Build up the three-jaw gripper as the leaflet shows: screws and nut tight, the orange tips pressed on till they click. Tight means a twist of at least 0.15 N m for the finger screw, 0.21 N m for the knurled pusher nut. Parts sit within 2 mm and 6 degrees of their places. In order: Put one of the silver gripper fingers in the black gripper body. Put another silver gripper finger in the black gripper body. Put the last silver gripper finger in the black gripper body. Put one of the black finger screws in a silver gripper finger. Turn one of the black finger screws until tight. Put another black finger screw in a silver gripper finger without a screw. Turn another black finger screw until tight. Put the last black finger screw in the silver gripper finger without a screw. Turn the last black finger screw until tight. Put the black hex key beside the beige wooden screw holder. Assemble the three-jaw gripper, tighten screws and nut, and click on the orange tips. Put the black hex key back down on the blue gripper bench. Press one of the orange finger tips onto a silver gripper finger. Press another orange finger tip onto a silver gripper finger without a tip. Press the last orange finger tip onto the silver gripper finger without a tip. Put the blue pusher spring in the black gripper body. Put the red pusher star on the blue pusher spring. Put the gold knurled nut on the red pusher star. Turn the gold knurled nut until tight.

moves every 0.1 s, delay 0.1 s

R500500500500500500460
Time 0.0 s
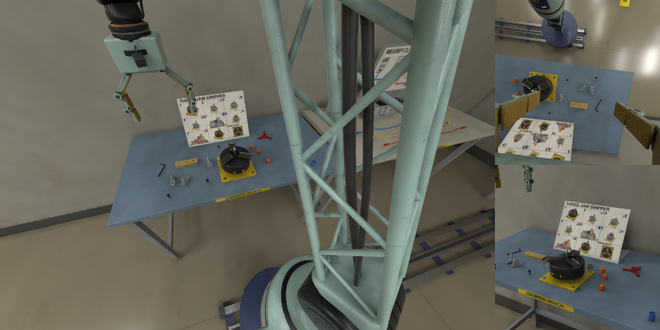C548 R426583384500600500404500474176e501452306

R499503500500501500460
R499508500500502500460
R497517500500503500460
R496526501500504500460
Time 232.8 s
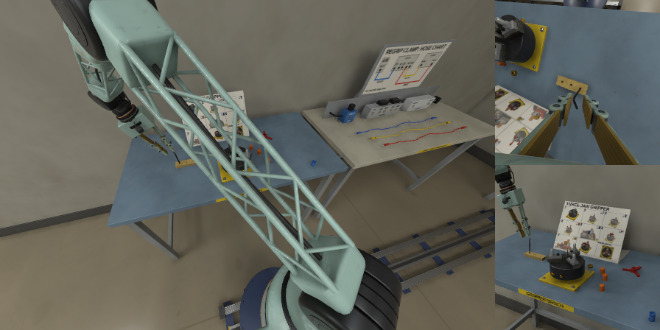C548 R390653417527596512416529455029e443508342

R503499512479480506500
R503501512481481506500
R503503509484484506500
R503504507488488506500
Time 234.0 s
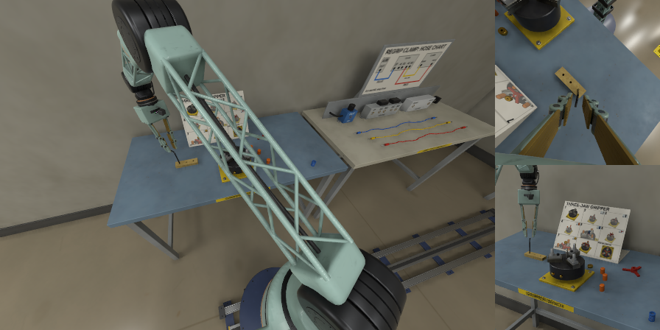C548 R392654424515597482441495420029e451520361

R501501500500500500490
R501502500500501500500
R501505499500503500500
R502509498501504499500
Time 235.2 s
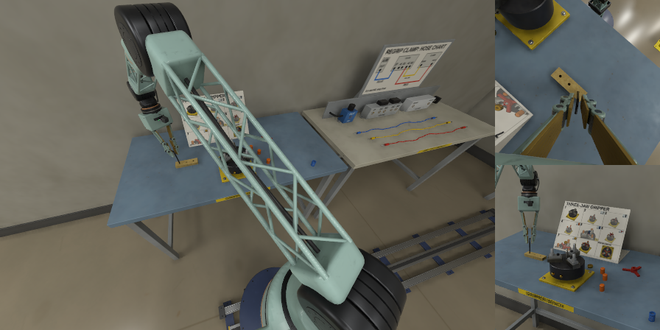C548 R394663422515597482436496423019e450522362

R500500500500501500482
hold
hold
hold
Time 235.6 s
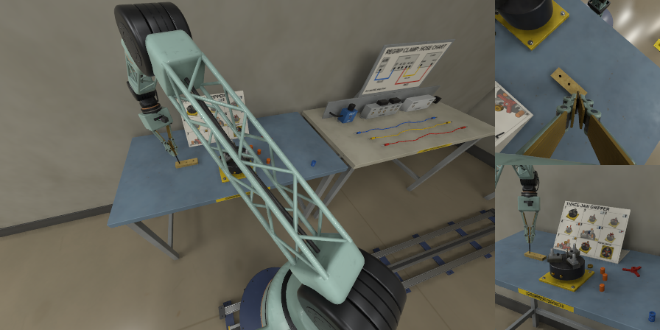C548 R394663422515597482436496424005e450522362

hold
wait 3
R501498499502499501500
R502495498503499503500
R504492496506500505500
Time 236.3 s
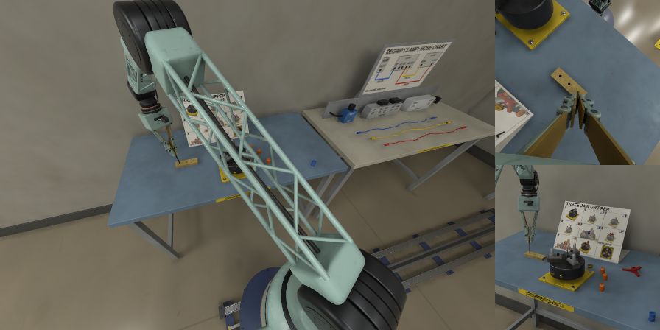C548 R394662422513598484436496423005e452519361

R506490495508500507500
R507487493509499507500
R507486494508499507500
R509486497506499505500
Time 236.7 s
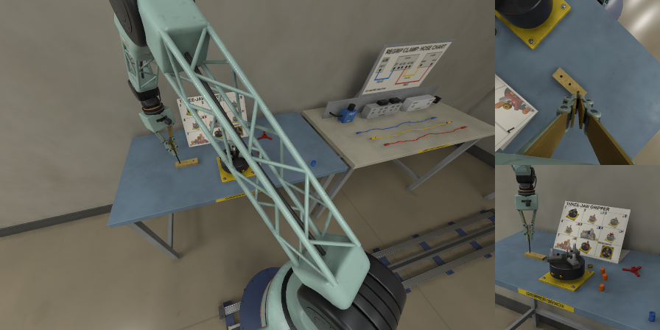C548 R396658419504600495437499422005e457506355

R511487500503500503500
R509490500
R506494501
hold
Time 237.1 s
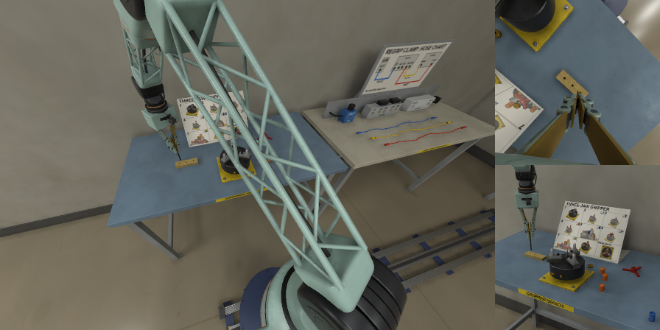C548 R400653419499600500437500422005e463496350

R501499500
hold
hold
R505498499
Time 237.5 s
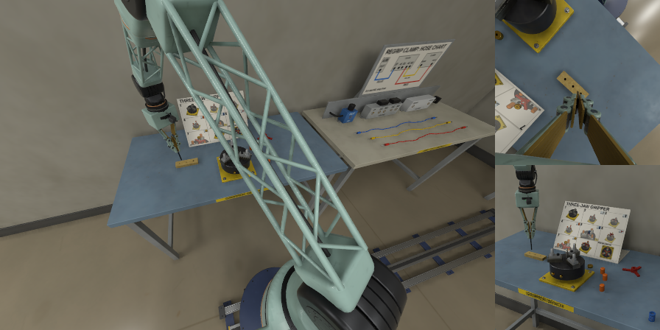C548 R401653419500600499437500422005e463496350

R511496498
R520492497
R529489496
R541484494500499500500
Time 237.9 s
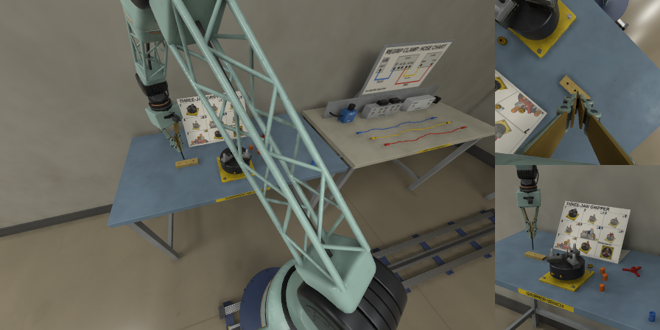C548 R408650418500600500437500422005e467493349

R549480492
R553479492
R555479492
R556478492
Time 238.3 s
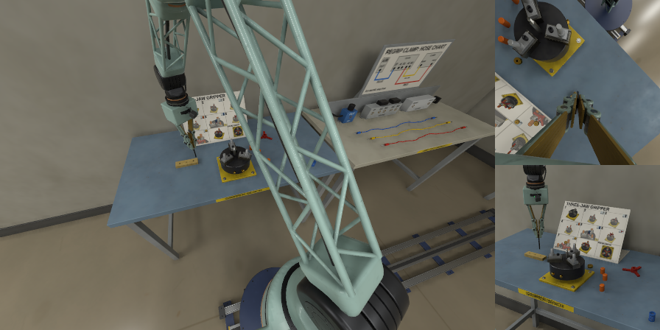C548 R429642415498600501438500422005e481480344

R556478491
R556479491
R555479492499499497500
R549482493
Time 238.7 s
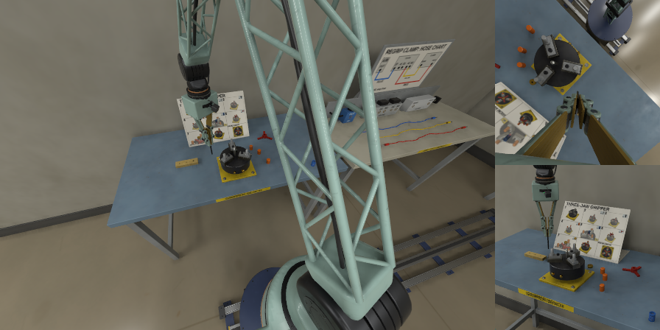C548 R454632411498600501438500421005e498468338

R542486494
R532493496
R523497497
R513503499
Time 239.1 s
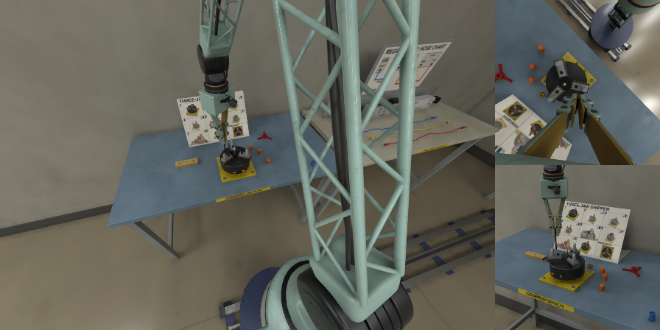C548 R470627409498600501439500421005e509461333

R505505499
R501506500
R500506500
R500504500
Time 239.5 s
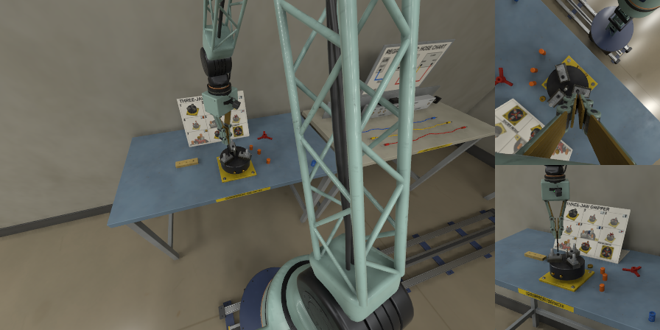C548 R473629408500600500439500421005e510461333

R500503500
hold
hold
hold
hold
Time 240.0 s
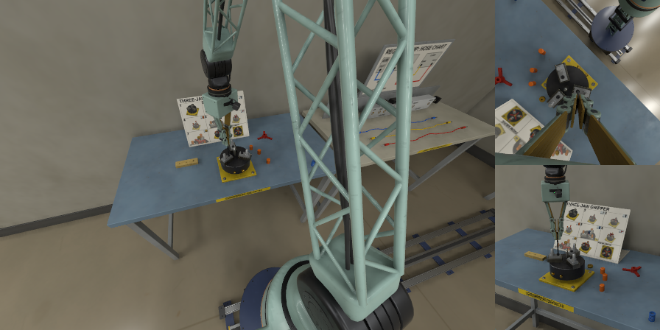C548 R473630408500600500439500421005e510462334

R500501500
R500502500
hold
R500502500
R500502500
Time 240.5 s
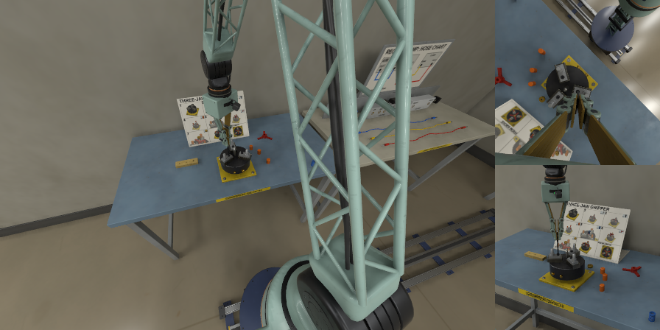C548 R473631408500600500439500421005e509462335

hold
R500501500
hold
hold
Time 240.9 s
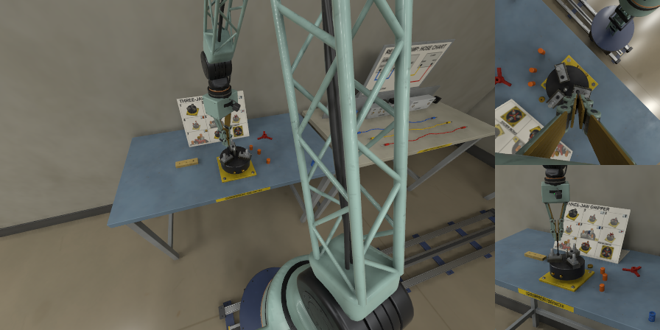C548 R473632408500600500439500421005e509462335

hold
R500500500
R500501500
hold
R500501500
hold
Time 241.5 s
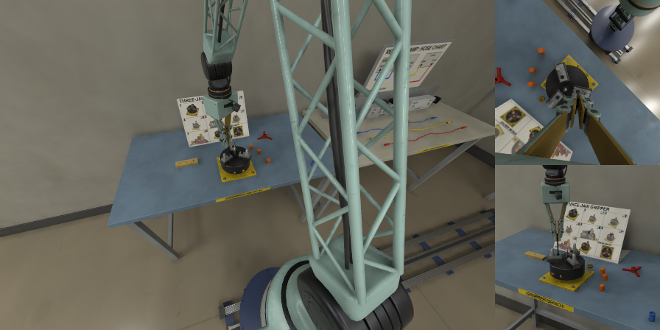C548 R473632408500600500439500421005e509462335

hold
R500501500500504500500
R500501501500508500500
R500500501500511500500
R501500501500514500500
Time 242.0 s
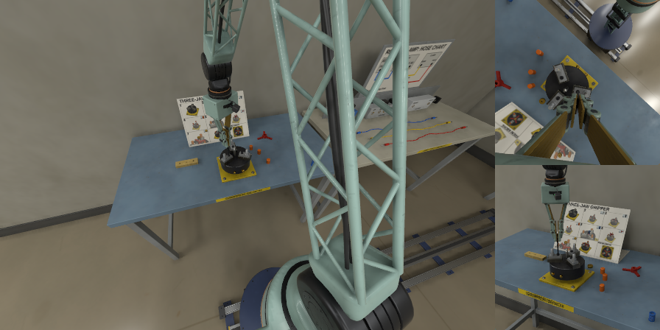C548 R473633409500600500434500425005e509463335

R501500500500516500500
R501500500500516500500
R500500500499514500500
R500500500499511501500
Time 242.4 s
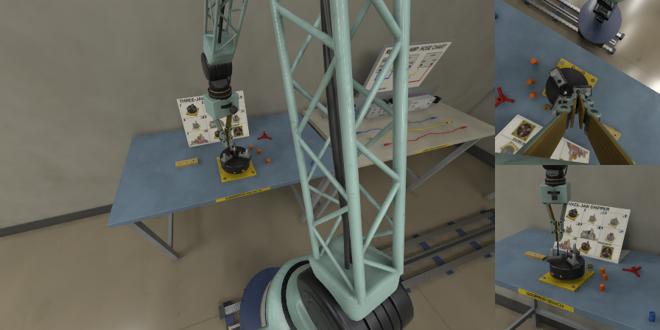C548 R473633409501600501419501441006e509462335

R500500500499507501500
hold
hold
R500500500499500501500
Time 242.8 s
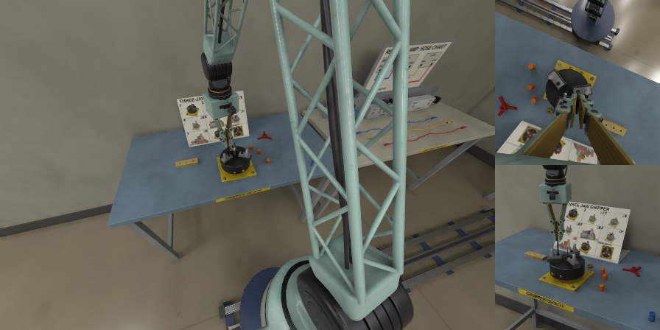C548 R474633409501600501414501448006e509462335

R500500500499497501500
R499500500499495501500
R499499500499494501500
R499496500500495500500
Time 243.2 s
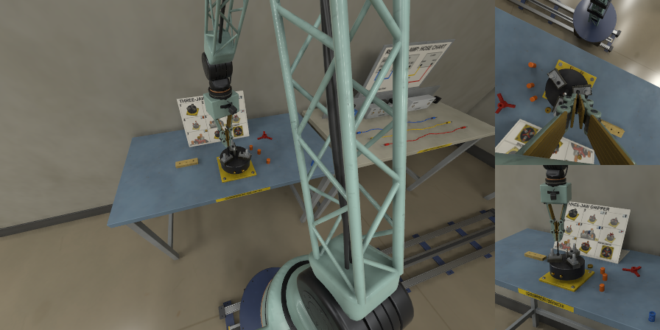C548 R473633409500600500417500444005e509463336

R500492500
R504489501500502501500
R511491503500505501500
R521496506499509500500
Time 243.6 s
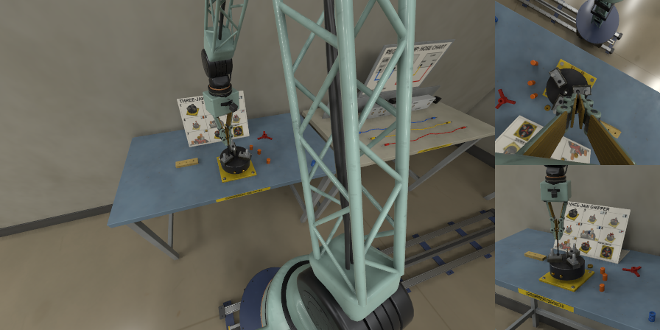C548 R475629409500600500418500442005e512461334

R529498508499513499500
R532500510500514500500
R529501509500513499500
R520503506500510499500
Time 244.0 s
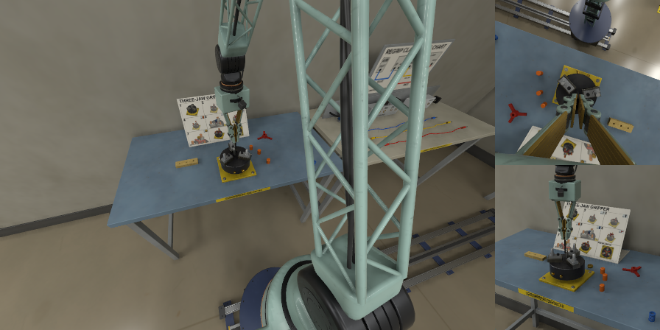C548 R485629412499600499410498457005e517461335

R510504502500505498500
R504504500501502498500
R501503500
hold
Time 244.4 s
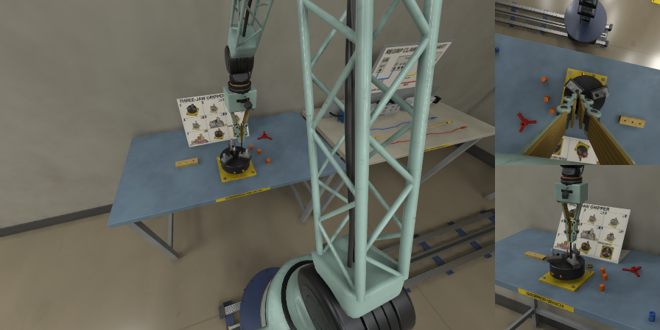C548 R491630414499600499406499466005e519461337

hold
hold
R500501500
hold
R500502500
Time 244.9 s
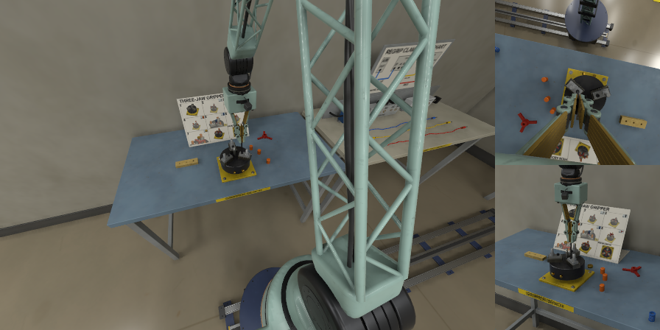C548 R491631414500600500406500466005e519461337

R500502500500499500500
hold
hold
hold
hold
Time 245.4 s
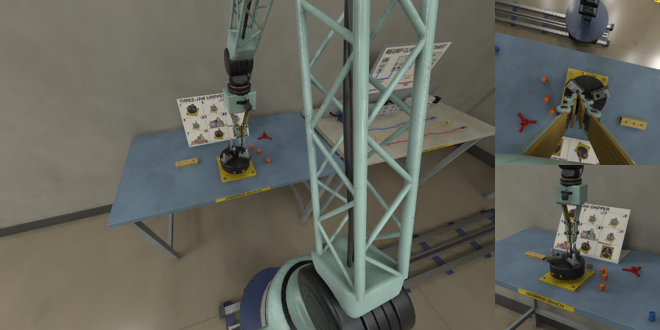C548 R491631414500600500406500465005e519461338

hold
R501501500
hold
R500502501
hold
R500502500
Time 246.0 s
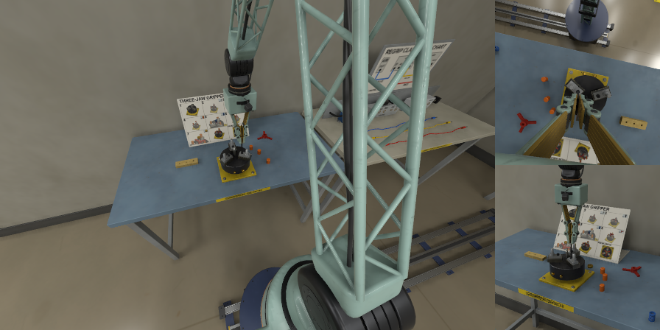C548 R491632414500600499406500465005e519462338

hold
hold
hold
R500500500500504500500
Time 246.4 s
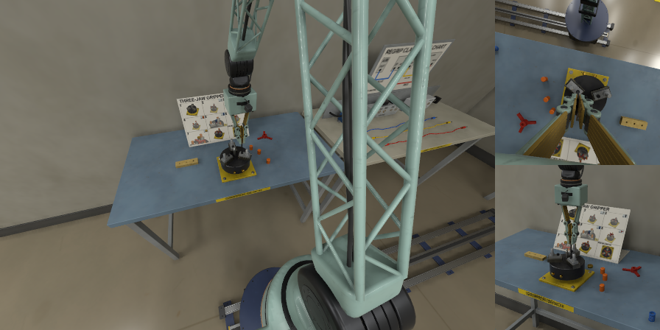C548 R491632414500600500406500465005e519462338

R500500501500508500500
R501501500500512500500
R501501501500515500500
R501501500501516500500
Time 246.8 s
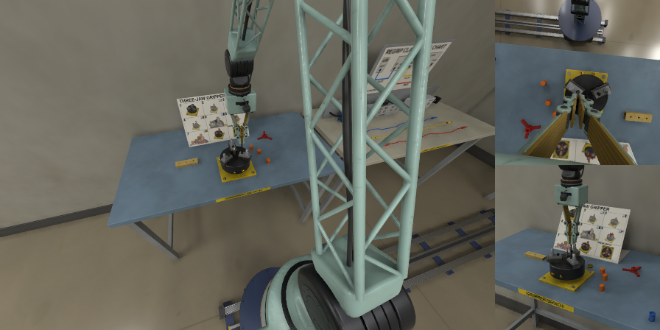C548 R492632414500600499402500479005e519462338

R501501500500516500500
R501501500500514501500
R501501500500511501500
R500501500500507501500
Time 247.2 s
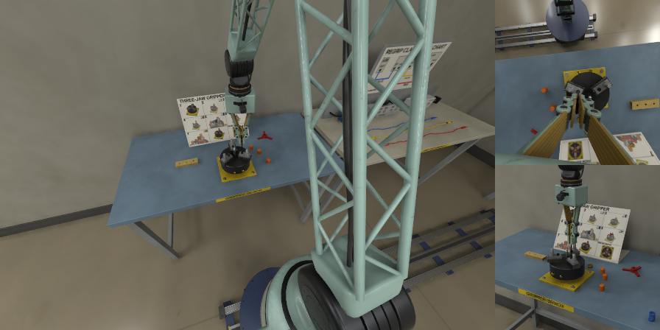C548 R492632414500600500400500500006e519462338

hold
hold
R500501500500500501500
R500501500500497501500
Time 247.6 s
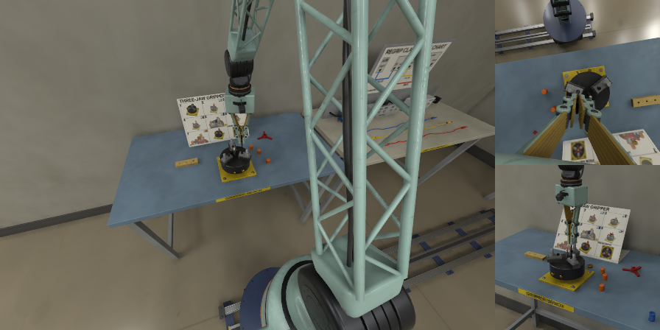C548 R492632414501600500400501501006e519462338

R500500500500495501500
R500500500500494501500
R500497500500495500500
R499495500500496500500
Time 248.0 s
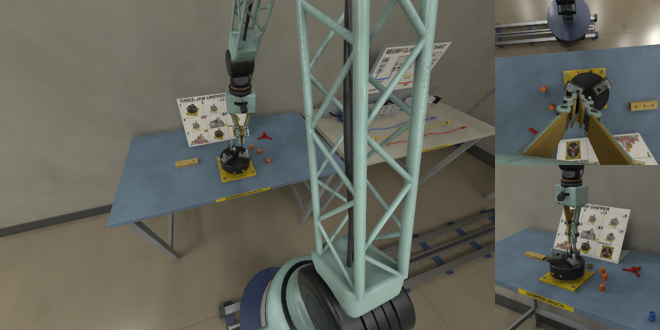C548 R492632414500600500400500493005e519461338

R498491502500497500500
R495490504500497500500
R489493510499494500500
R483497516500490499500
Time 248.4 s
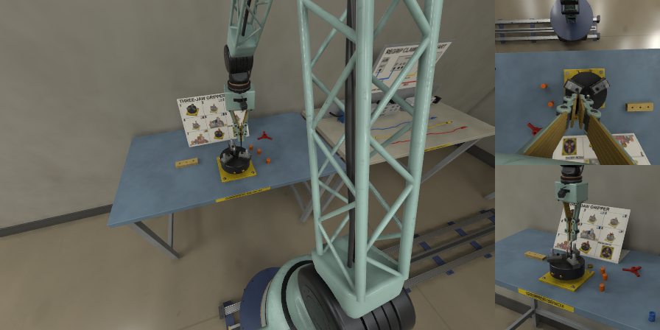C548 R489628417500600500401500486005e518461338

R478499520500487500500
R476500520500486500500
R480501518501489501500
R486503513501492501500
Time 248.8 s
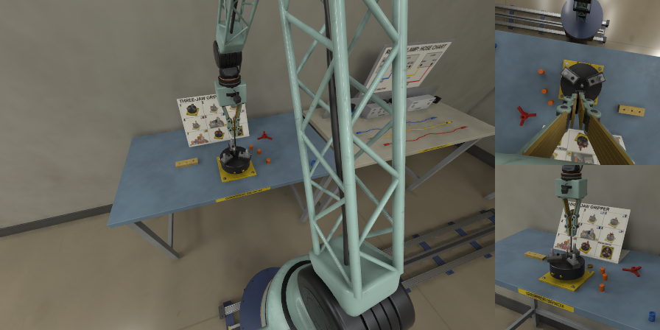C548 R481628424501600499405501469005e514465342

R493503507
R497504502501499501500
R500504500
R501504500
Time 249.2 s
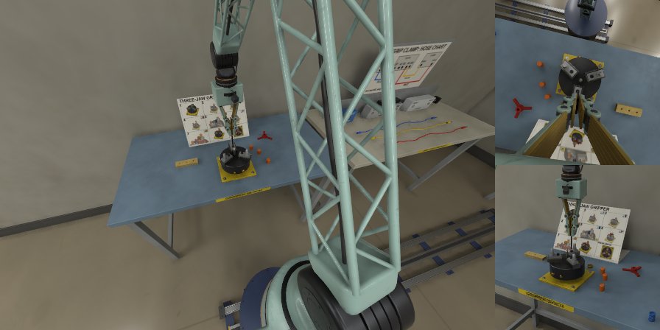C548 R478630427500600499407500464005e511468345

R500503500
hold
hold
R500500500
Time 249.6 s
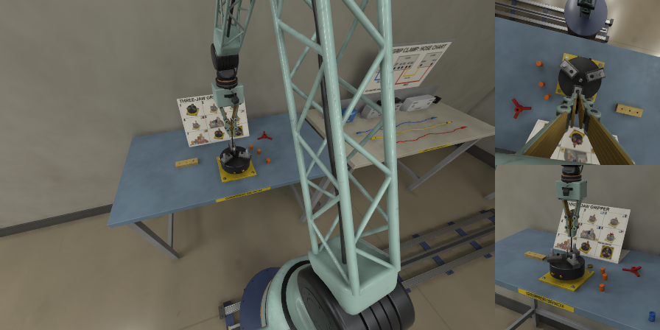C548 R478631427500600500407500464005e512468345

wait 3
R500501500
R500501501
R500502501
R500502500
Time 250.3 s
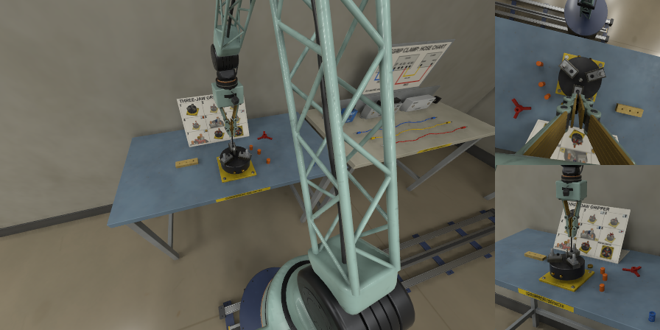C548 R478631427500600500407500464005e511468346

R500502500
R500502500
R500502500
hold
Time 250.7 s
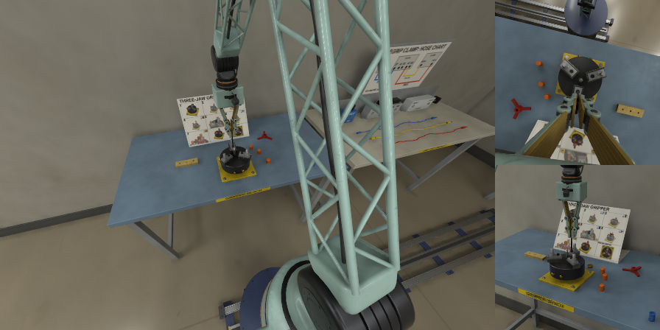C548 R478632427500600500407500464005e511469346

hold
R500500500500504500500
R501500500500508500500
R501501500500512500500
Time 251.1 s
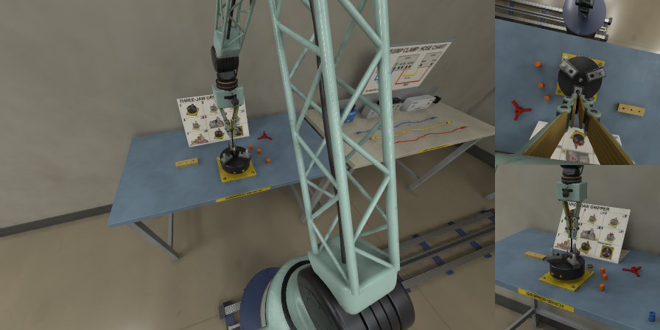C548 R478632427500600500405500468005e511469346

R501501500500515500500
R501501500500516500500
R501501500500517500500
R501501500500515501500
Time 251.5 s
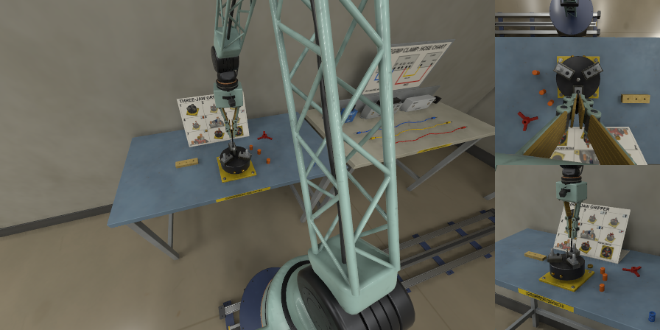C548 R479632427501600500400501492006e511468346

R500501501499512501500
R500501501499507501500
hold
hold
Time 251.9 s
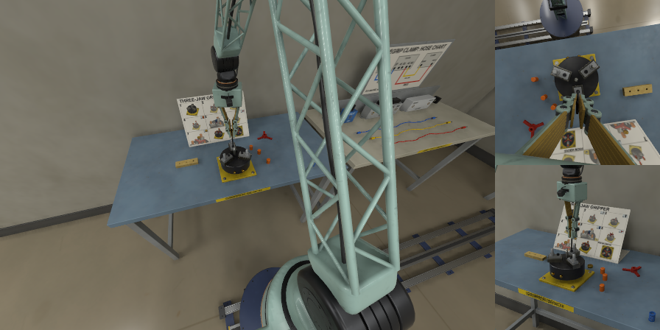C548 R479632427501600500400501501007e511469346

R500501500500500501500
R500501500500498501500
R500501500500496501500
R499501500500494501500
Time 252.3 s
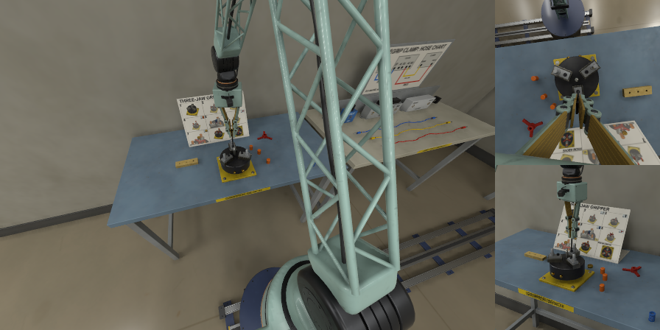C548 R479632427501600500400501497006e511469346

R499500500500494501500
R499499500500494500500
R500496500500496500500
R499492500
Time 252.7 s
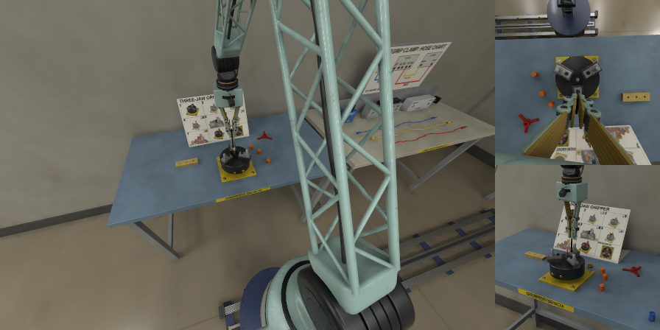C548 R479632427500600500401500488005e511468346

R494488500500498500500
R487489499500496500500
R476492497500493500500
R465495496500490500500
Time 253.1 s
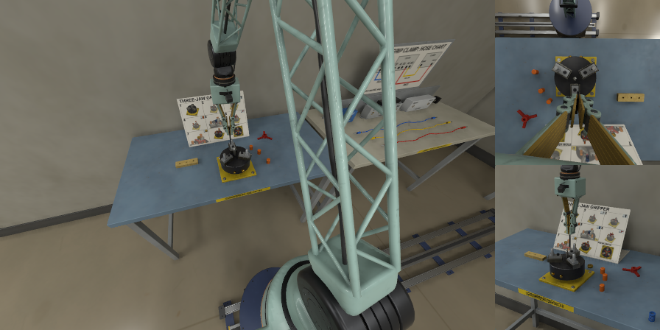C548 R474628427500600500401500483005e511467344

R454500495501487500500
R448505495501484501500
R445509494501484501500
R445512494500484502500
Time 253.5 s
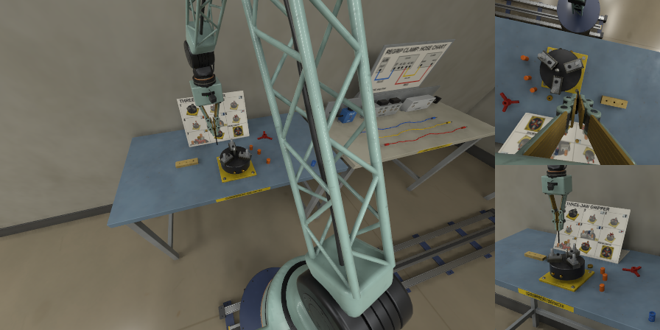C548 R454628424501600501407501463005e501470343

R445518494500484502500
R446522495500484502500
R445524495501484502500
R446525495501485502500
